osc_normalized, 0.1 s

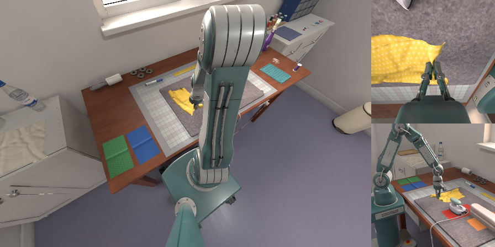R 346 -177 52, 0 0 -100, -100 0 0, 2. Base. Camera -3 119 665, 41 -26 -87, -54 -84 0

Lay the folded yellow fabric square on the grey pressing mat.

[-0.023, 0.000, -0.035, 0.000, 0.000, 0.000, 0.88, 0.000, 0.000, 0.000]
